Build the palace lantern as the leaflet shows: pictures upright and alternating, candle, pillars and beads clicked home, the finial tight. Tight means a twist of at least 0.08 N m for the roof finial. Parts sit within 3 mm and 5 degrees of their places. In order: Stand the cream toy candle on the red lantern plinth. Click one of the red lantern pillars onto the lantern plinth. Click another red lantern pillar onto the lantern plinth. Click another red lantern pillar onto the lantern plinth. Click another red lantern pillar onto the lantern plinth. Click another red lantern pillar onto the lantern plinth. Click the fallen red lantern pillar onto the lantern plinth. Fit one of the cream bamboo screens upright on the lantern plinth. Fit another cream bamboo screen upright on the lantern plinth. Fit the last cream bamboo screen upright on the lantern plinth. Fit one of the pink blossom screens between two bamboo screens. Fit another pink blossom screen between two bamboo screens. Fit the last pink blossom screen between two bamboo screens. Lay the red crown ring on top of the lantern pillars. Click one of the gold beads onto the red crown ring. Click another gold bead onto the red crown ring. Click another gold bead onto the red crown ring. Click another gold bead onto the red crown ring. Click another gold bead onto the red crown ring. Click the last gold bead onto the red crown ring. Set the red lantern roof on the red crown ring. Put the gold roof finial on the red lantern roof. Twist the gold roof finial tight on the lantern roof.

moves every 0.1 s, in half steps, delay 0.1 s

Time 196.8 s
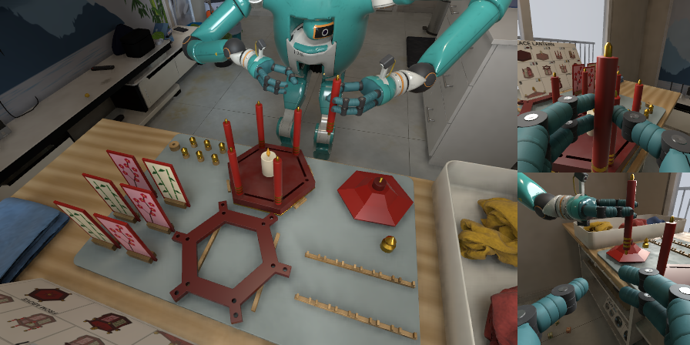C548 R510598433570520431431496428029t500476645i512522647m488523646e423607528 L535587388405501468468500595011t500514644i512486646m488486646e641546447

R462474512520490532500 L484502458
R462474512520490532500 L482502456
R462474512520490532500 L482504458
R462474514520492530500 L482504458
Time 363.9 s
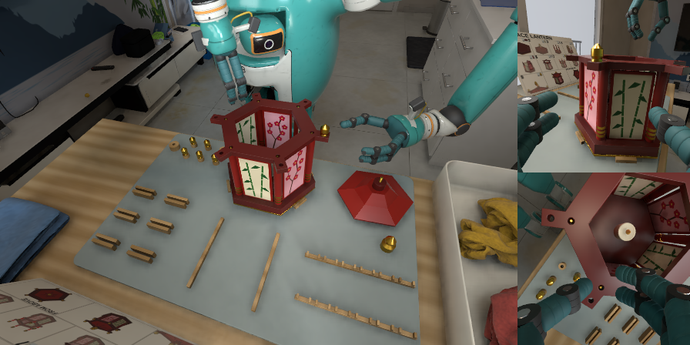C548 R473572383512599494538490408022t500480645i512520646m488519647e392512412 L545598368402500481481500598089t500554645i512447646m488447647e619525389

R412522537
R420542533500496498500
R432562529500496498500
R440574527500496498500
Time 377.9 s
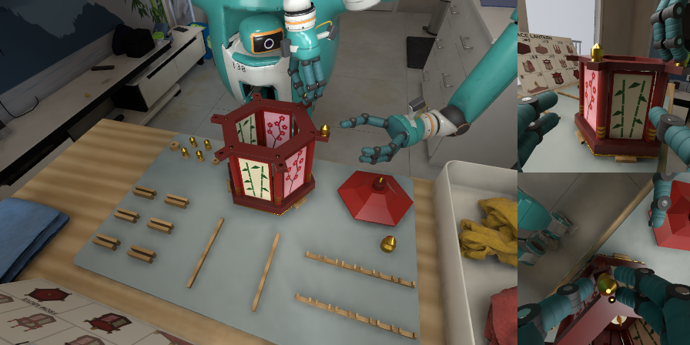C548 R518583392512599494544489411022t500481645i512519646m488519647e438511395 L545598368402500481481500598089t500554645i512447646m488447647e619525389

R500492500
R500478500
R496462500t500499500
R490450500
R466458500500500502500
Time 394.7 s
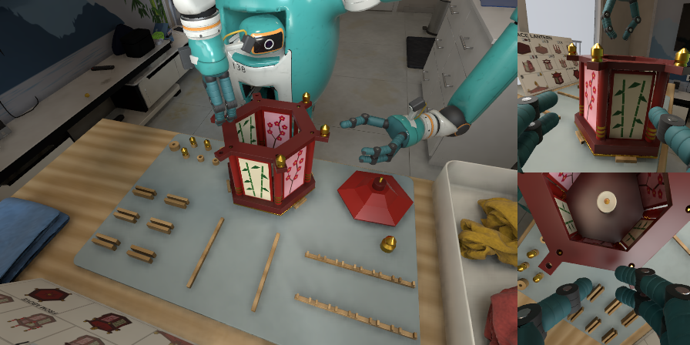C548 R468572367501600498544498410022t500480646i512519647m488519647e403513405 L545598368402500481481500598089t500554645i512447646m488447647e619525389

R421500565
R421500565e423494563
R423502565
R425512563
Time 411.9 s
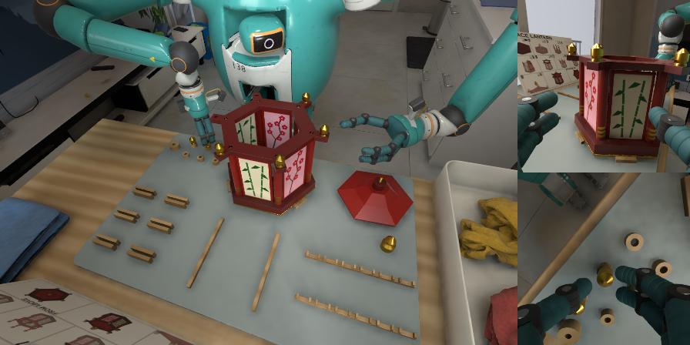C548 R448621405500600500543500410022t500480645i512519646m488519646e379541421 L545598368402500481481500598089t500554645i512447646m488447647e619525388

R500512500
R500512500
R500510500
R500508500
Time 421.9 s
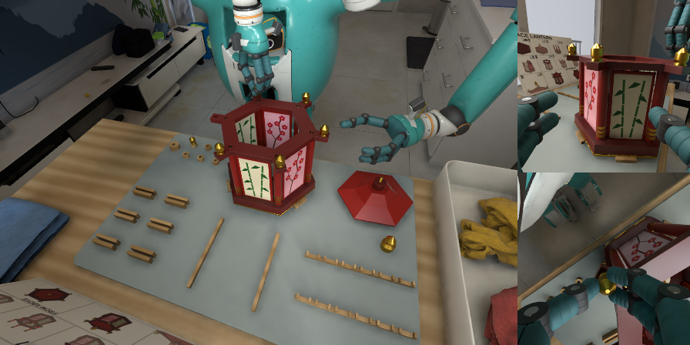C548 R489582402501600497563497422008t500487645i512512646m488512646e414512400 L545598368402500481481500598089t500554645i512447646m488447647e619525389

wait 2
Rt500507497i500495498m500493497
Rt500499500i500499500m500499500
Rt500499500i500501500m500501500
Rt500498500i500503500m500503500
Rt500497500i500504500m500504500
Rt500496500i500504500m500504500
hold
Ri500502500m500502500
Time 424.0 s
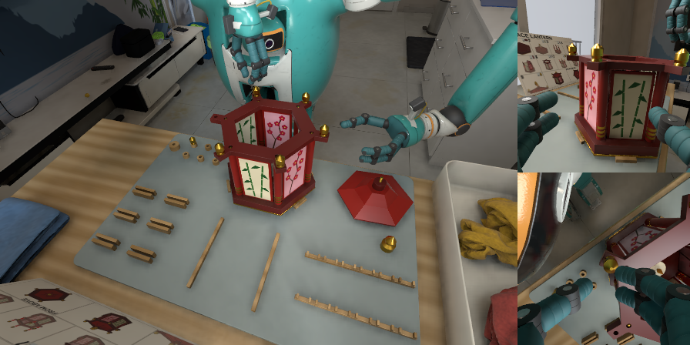C548 R483572403501600497561497421021t500480645i512519646m488519647e405508405 L545598368402500481481500598089t500554645i512447646m488447647e619525389

R400502513502506500500
R402502515502506500500
R404504513502506502500
R408516513502506502500e425510577
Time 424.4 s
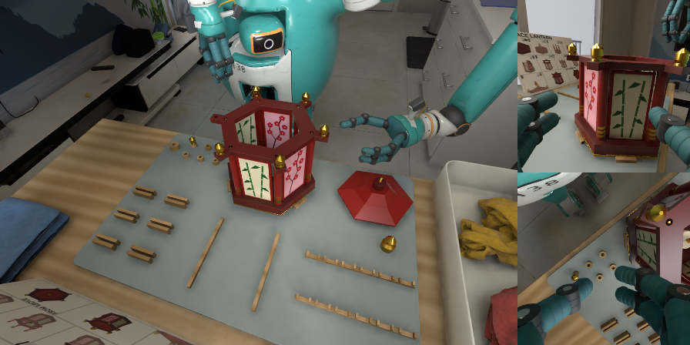C548 R461573406501600498558498418021t500480645i512519646m488519647e385511420 L545598368402500481481500598089t500554645i512447646m488447647e619525389

R416532511502506502500
R424550511502506502500
R430564509
R444576507500504500500
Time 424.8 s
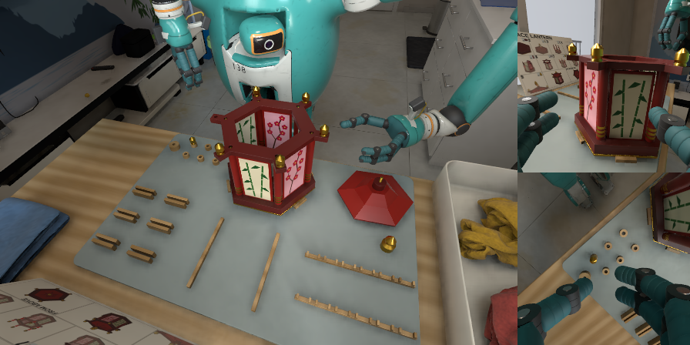C548 R446579408500600499555499416021t500480645i512519646m488519647e374514431 L545598368402500481481500598089t500554645i512447646m488447647e619525389

R462584504500504500500
R480590502500504502500
R492592500500504502500
R498588498
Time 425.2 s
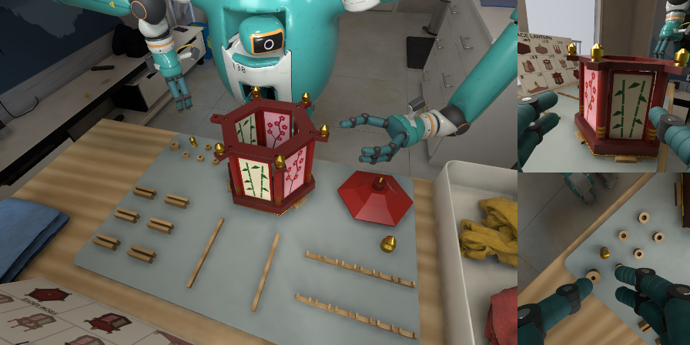C548 R437597409500600500552500415021t500480645i512519646m488519647e369525437 L545598368402500481481500598089t500554645i512447646m488447647e619525389

R498580500e504546490
R498566500
R500556500
R502542500
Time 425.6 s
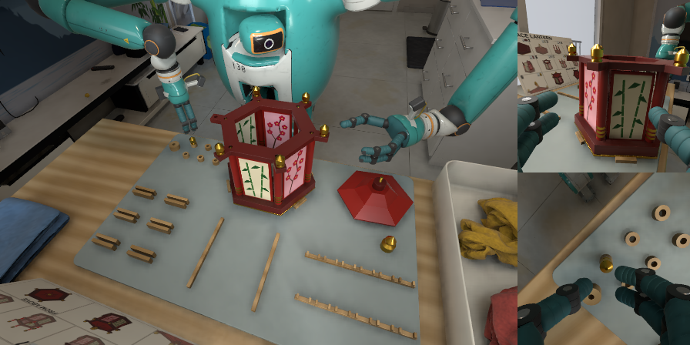C548 R436614409500600500551500414021t500480645i512519646m488519647e369536435 L545597368402500481481500598089t500554645i512447646m488447647e619525389

R500524500
R500512500
hold
hold
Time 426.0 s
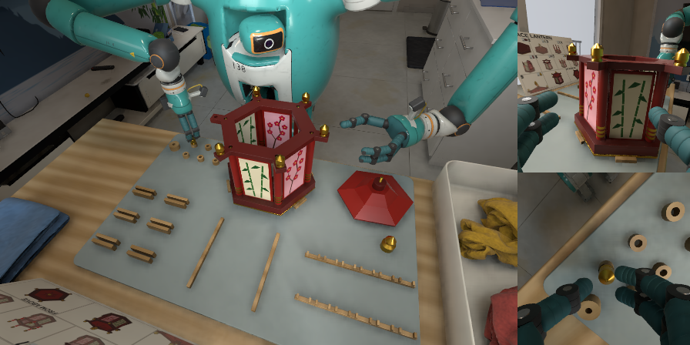C548 R436621409500600500551500414021t500480645i512519646m488519647e369540434 L545598368402500481481500598089t500554645i512447646m488447647e619525388

hold
R500504500
R502508500
R502512500
R502512500
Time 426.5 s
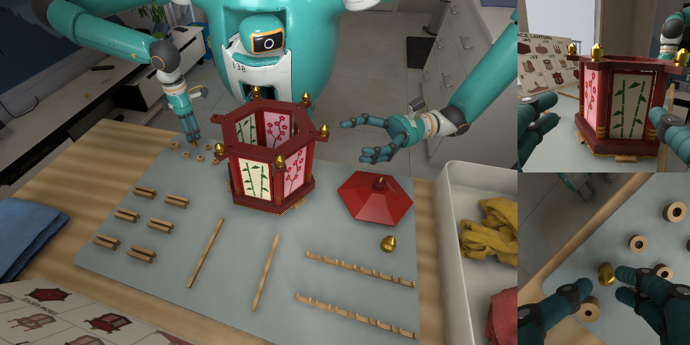C548 R436622409500600500551500414021t500480645i512519646m488519647e370541434 L545598368402500481481500598089t500554645i512447646m488447647e619525388

R502512500
R500510500
R500508498
R500506498
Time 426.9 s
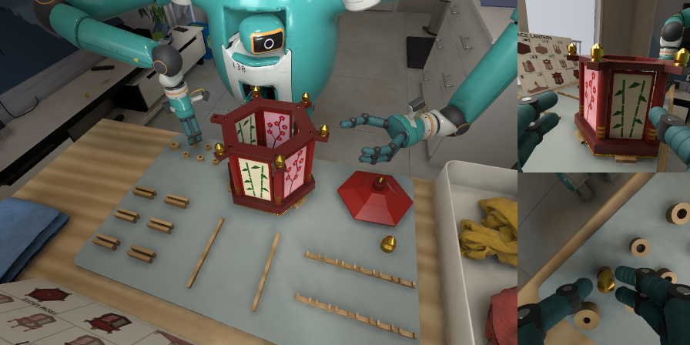C548 R437624409500600500551500414021t500480645i512519646m488519647e370543434 L545598368402500481481500598089t500554645i512447646m488447647e619525388

hold
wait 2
Rt500504500i500496500m500495500
hold
Rt500504500m500495500
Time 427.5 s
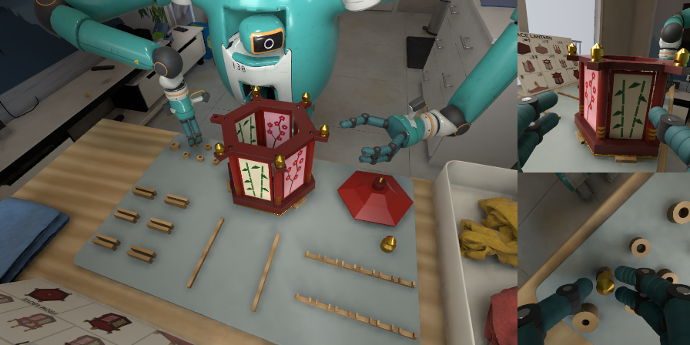C548 R437625409500600500551500414018t500482645i512517646m488517647e370543434 L545598368402500481481500598089t500554645i512447646m488447647e619525388

Rt500504500i500496500m500495500
Rt500504500i500496500m500495500
Rt500499501m500499500
Rt500499500i500496500
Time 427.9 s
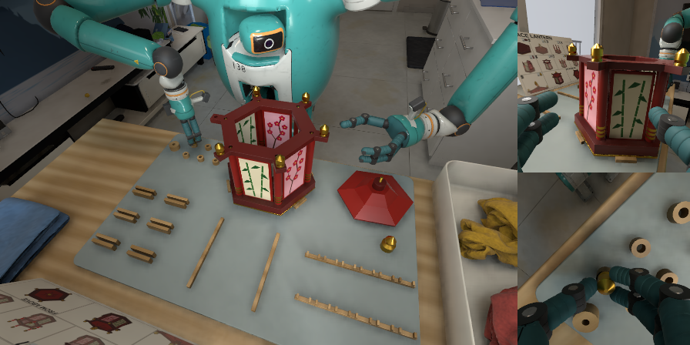C548 R437625409500600500551500414011t500485646i512513646m488513647e370543434 L545598368402500481481500598089t500554645i512447646m488447647e619525388

Rt500504498i500498499m500496498
Rt500512495i500495498m500491497
Rt500514494i500494497m500490496
Rt500512495i500493497m500490496
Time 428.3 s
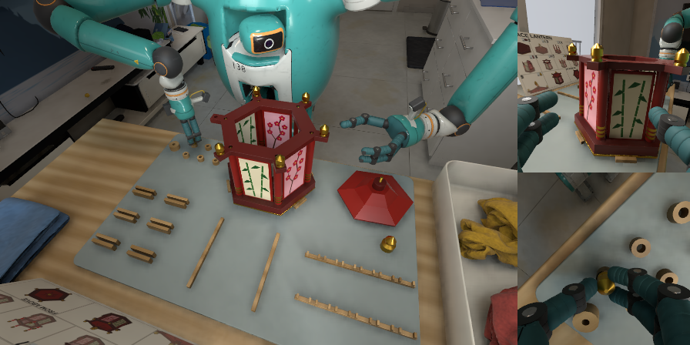C548 R437625409500600500551500414008t500487645i512512646m488512647e370543434 L545598368402500481481500598089t500554645i512447646m488447647e619525388

Ri500492497
Rt500510496
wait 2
R500496500
R500490500
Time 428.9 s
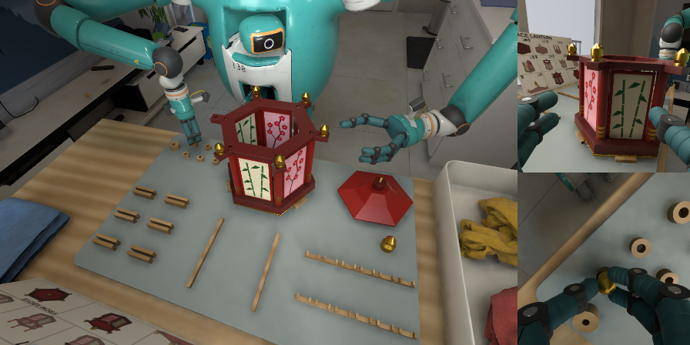C548 R437625409500600500551500414007t500487645i512512646m488511646e370543434 L545598368402500481481500598089t500554645i512447646m488447647e619525388

R500480500
R500470500
R500452500
R500428500
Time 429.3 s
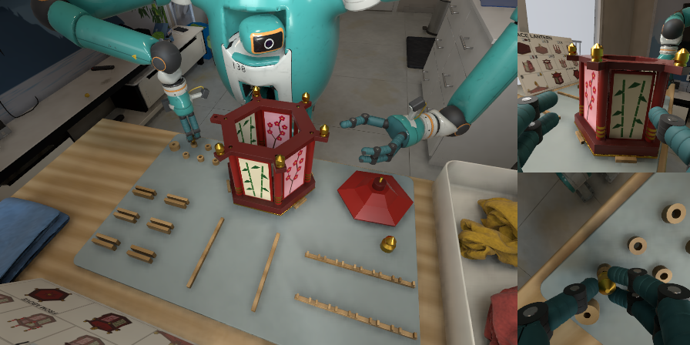C548 R437621409500600500551500414007t500487645i512512646m488511646e370541434 L545598368402500481481500598089t500554645i512447646m488447647e619525388

R498410500
R500402500t500511495e496430516
R500400502500500498500t500513495i500490496m500489496
R500396502t500514494i500489495m500488495
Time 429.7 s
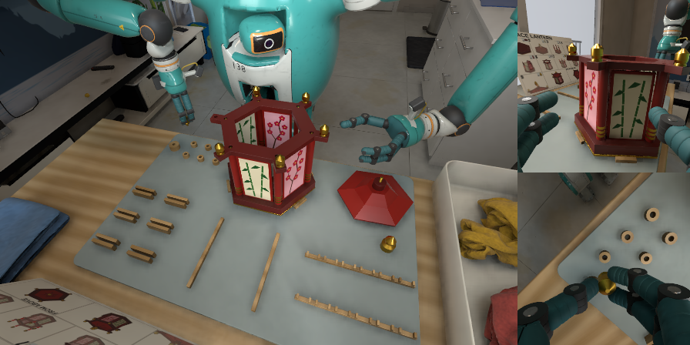C548 R437603409500600499551499414007t500487645i512512646m488511646e369529437 L545598368402500481481500598089t500554645i512447646m488447647e619525388

R504402498500500498500t500515494i500488495m500487495
R512410488498500498500
R528424472
R548444456
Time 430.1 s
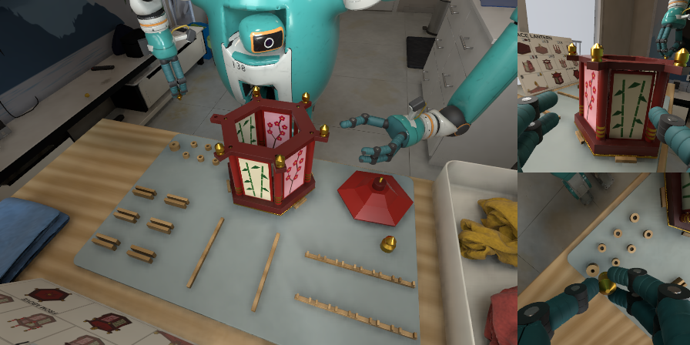C548 R438582408502600498551497414006t500488645i512512646m488511646e369516441 L545598368402500481481500598089t500554645i512447646m488447647e618525388

R557466445500500500500e547480428
R557484445
R551498449
R549504451
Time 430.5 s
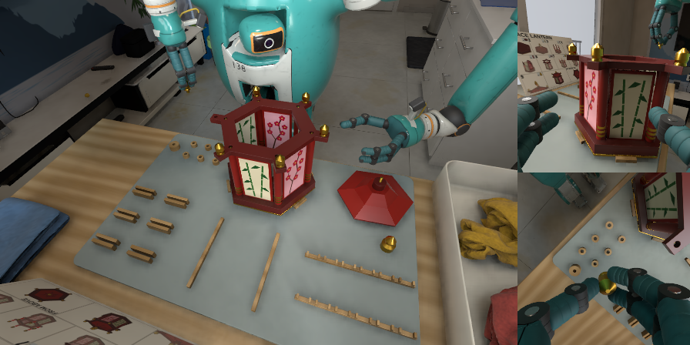C548 R450573396501600498551497414006t500488645i512512646m488511646e381512424 L545598368402500481481500598089t500554645i512447646m488447647e618525388

R550506453
R550506453498500498500
R546506456
R538510462
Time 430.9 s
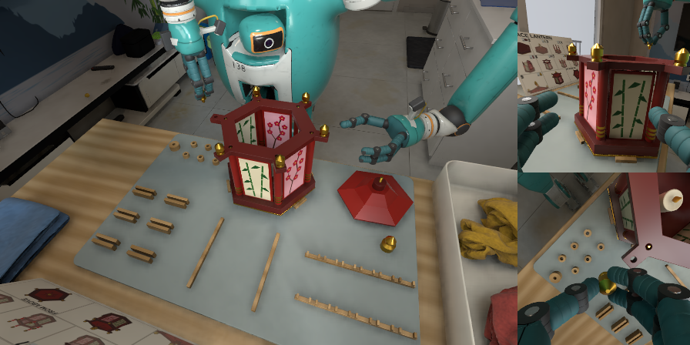C548 R461574386502600498551497414006t500488645i512512646m488511646e391514413 L545598368402500481481500598089t500554645i512447646m488447647e618525388

R526514476
R512516488
R504514496
R500510500
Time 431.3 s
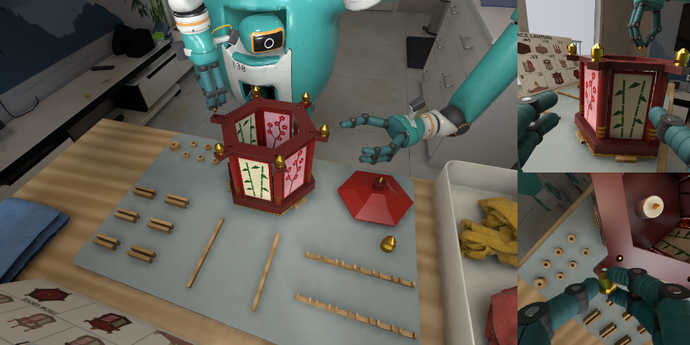C548 R465577382502600497551497414006t500488645i512512646m488511646e394516410 L545598368402500481481500598089t500554645i512447646m488447647e618525388

R500506500
hold
hold
hold
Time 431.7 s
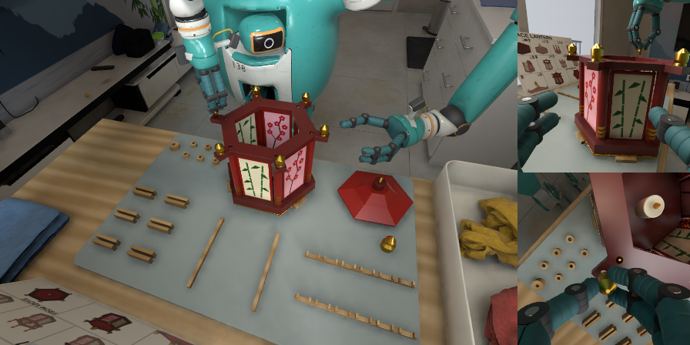C548 R465578381502600497551496414006t500488645i512512646m488511646e394517409 L545598368402500481481500598089t500554645i512447646m488447647e618525388

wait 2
R500502502
R498504502498500502500
R498504502e502490500
R498502502500502502500
R498502502
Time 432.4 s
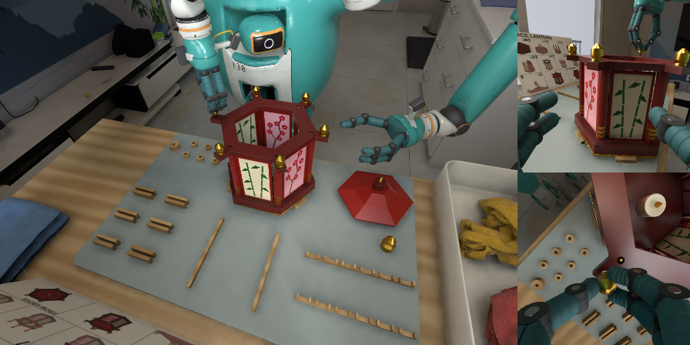C548 R465579382501600496551496414006t500488645i512512646m488511646e394516409 L545598368402500481481500598089t500554645i512447646m488447647e619525388

hold
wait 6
R500502500
R500502498
R500502498
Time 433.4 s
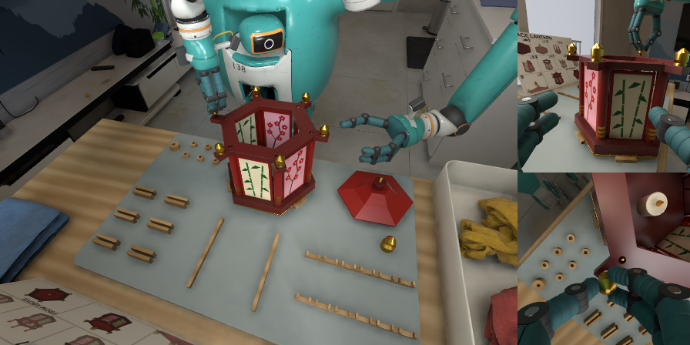C548 R465579382501600497550497414006t500488645i512512646m488511646e394516409 L545598368402500481481500598089t500554645i512447646m488447647e619525389

R500502500
R500504502
R500504500
R500504500
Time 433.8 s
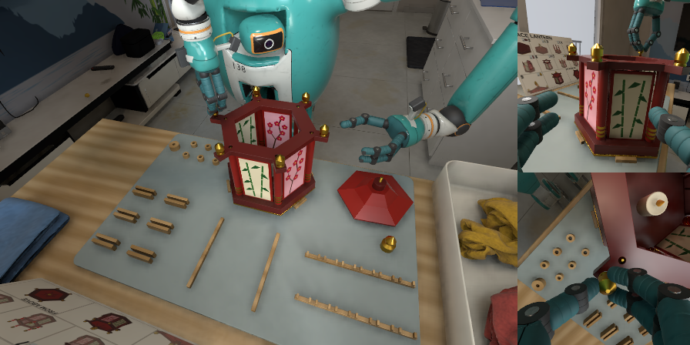C548 R465580382501600497550497414006t500488645i512512646m488511646e394516409 L545598368402500481481500598089t500554645i512447646m488447647e619525389

R500506500
R502508500
R500506500
R500504500
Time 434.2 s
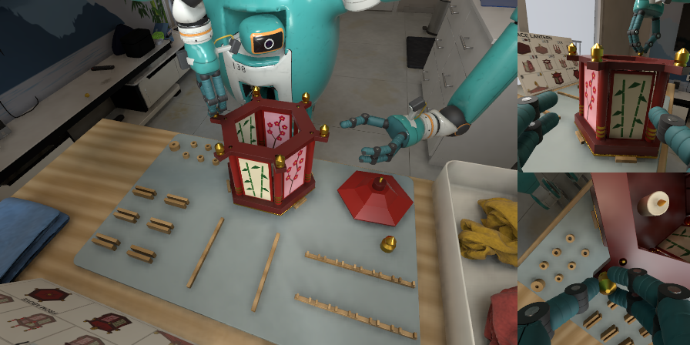C548 R465581382501600497551497414006t500488645i512512646m488511646e394517409 L545598368402500481481500598089t500554645i512447646m488447647e619525389

R500504500
R500504500
R500504500
hold
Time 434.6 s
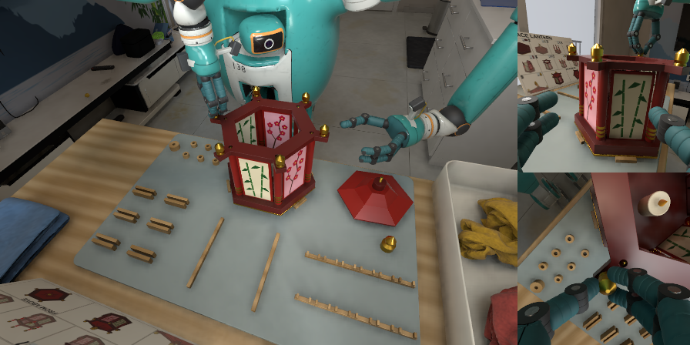C548 R465582382501600497550497414006t500488645i512512646m488511646e394517409 L545598368402500481481500598089t500554645i512447646m488447647e619525389

R500504500
R500504500
R500500500
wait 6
R500500500
R500498500
hold
hold
R500498500
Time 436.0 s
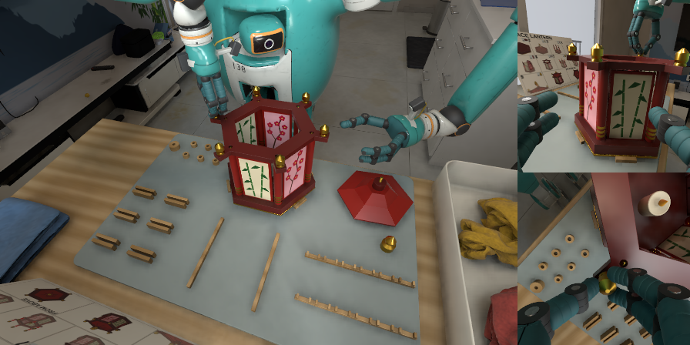C548 R465582382501600497550497414006t500488645i512512646m488511646e394517409 L545598368402500481481500598089t500554645i512447646m488447647e619525389

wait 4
Rt500507497i500494498m500494498
Rt500499500i500499500m500499500
Rt500499500i500501500m500501500
Rt500498500i500503500m500503500
Rt500497500i500504500m500504500
Rt500492500i500508500m500509500
Rt500491500i500511500m500511499
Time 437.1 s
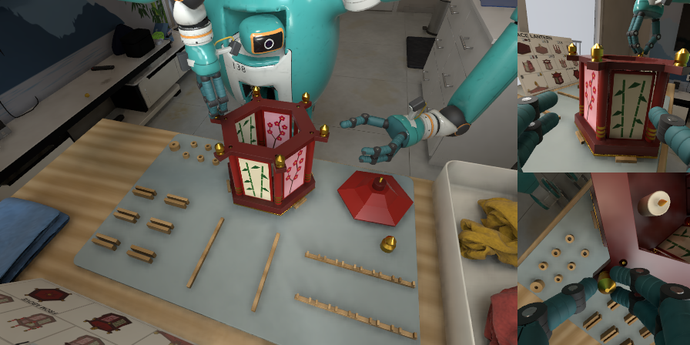C548 R465582382501600497550497414013t500485645i512515646m488514647e394517409 L545598368402500481481500598089t500554645i512447646m488447647e619525389

Ri500506500m500507499
Rm500503500
hold
hold
hold
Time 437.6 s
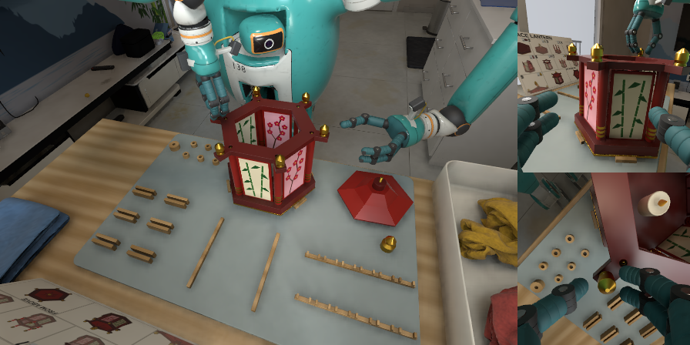C548 R465582382501600497550497414030t500476645i512523646m488523647e394517409 L545598368402500481481500598089t500554645i512447646m488447647e619525389

R500492500
R500476500
R494460502
R486450508
R462458522
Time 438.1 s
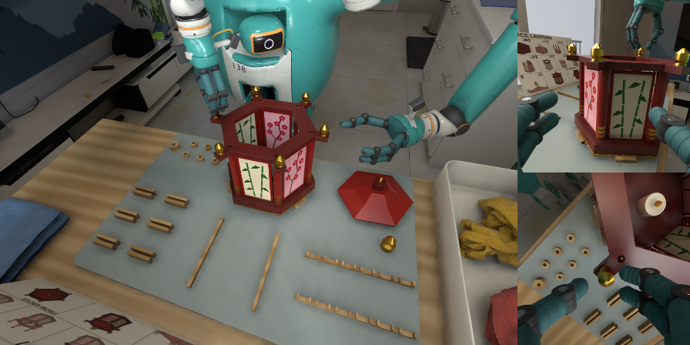C548 R464576382501600496550496414030t500476645i512523646m488523647e393513411 L545598368402500481481500598089t500554645i512447646m488447647e619525389

R432476539
R413490551
R407492555
R413494551e435494593
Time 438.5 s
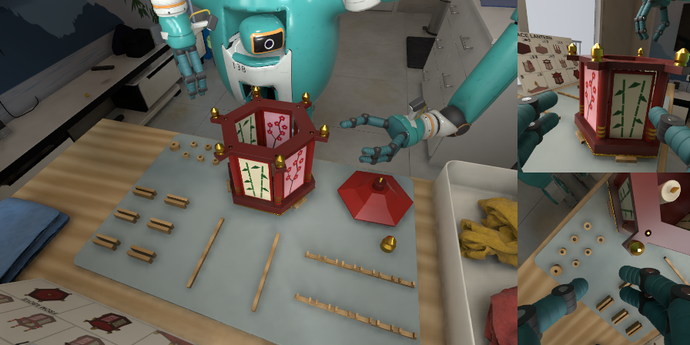C548 R449571391501600496550496414030t500476645i512523646m488523647e379512426 L545598368402500481481500598089t500554645i512447646m488447647e619525389

R424494543
R444496533
R466498520
R482500510
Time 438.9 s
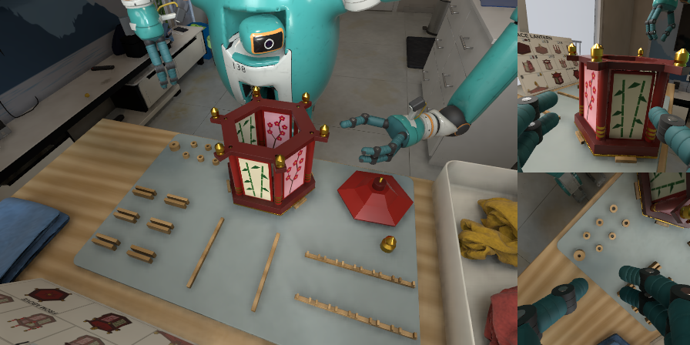C548 R435569399501600496551496414030t500476645i512523646m488523647e370512441 L545598368402500481481500598089t500554645i512447646m488447647e619525389

hold
hold
hold
L500476486t500487500i500509500m500508500
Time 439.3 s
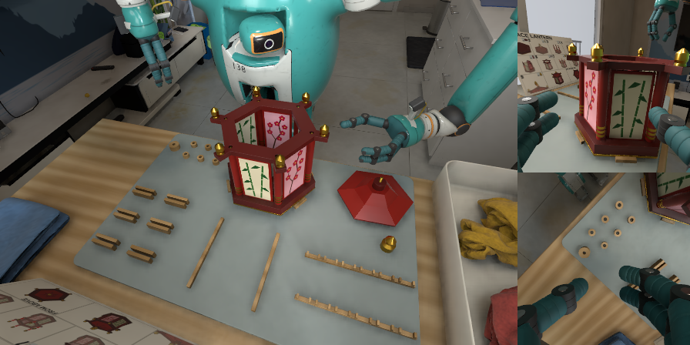C548 R434569400501600496550496414030t500476645i512523646m488523647e370512442 L545598368402500481481500598089t500554645i512447646m488447647e619525389

L502452470t500484500i500512500m500511500e527476552
L502442464t500487500i500512500m500511500
L504446466t500495500i500512500m500512500
L502462476i500512500m500512500
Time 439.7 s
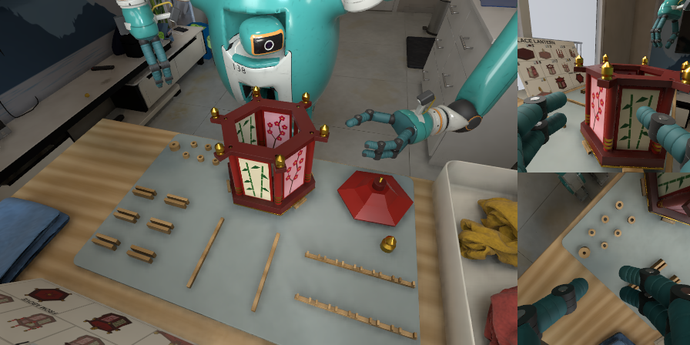C548 R434570400501600497550497414030t500476645i512523646m488523647e370512442 L545588362402500481481500598064t500539645i512459646m488458647e624520400

Lt500497500i500505500m500510500
Lt500496500i500505500m500505500
Lt500495500m500503500
Lt500495500
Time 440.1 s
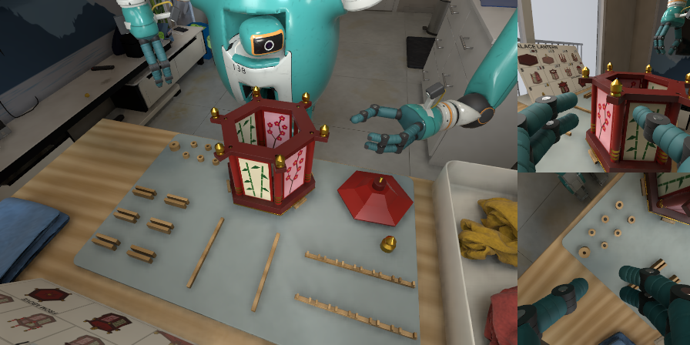C548 R434569400501600497550497414030t500476645i512523646m488523647e370512442 L546585360402500481481500598052t500537645i512467647m488468647e624520401

L500500500t500497500i500502500m500503500
Lt500498500i500501500m500501500
L498502494502498498500
L496506488508496498500t500499500
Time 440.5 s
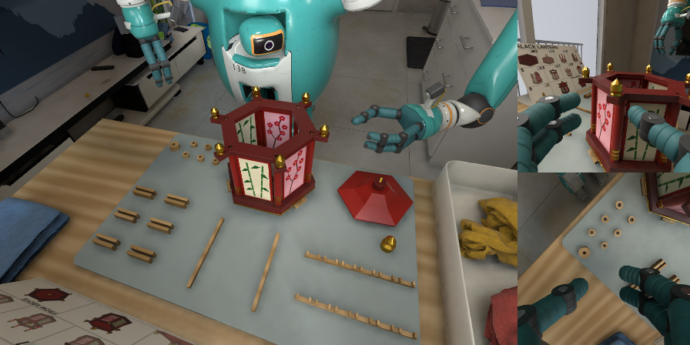C548 R434569400501600497550497414030t500476645i512523646m488523647e370512442 L545585359402501480480499598046t500532646i512469647m488470647e624520401

L494508480514494496500
L492510472518492494500
L492512464522488492500
L490516456528484492500
